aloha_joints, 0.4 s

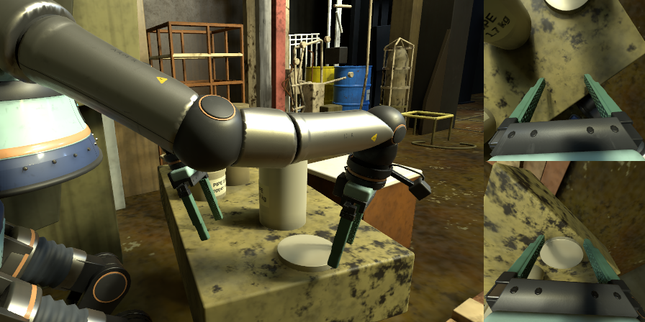R joints 49 41 -38 53 65 -93 -116, 497 -395 36, -9 19 -98, -91 -42 0, 80. L joints 72 -12 -107 84 -124 65 61, 343 -174 37, 24 -24 -94, -71 -70 0, 80. Torso joints 180. Camera 72 -753 357, 50 82 -28, 85 -53 -3
[1.257, -0.204, -1.874, 1.460, -2.172, 1.128, 1.069, 1.00, 0.852, 0.714, -0.671, 0.924, 1.127, -1.622, -2.027, 1.00, 0.180]

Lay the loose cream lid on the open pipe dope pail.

[1.245, -0.204, -1.884, 1.453, -2.190, 1.117, 1.077, 1.00, 0.846, 0.709, -0.674, 0.913, 1.120, -1.607, -2.030, 1.00, 0.180]
